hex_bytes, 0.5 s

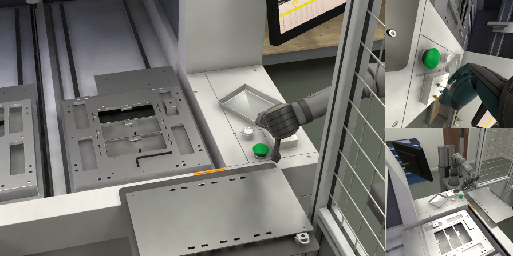R 221 930 1178, 56 68 47, -69 8 71, 6, tips 15 26 90, 15 53 92, 5 37 62. Camera 979, 0 62 79, 100 0 0

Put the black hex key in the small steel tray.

6DA7D76EF800800800EDB800800800800800800800800800
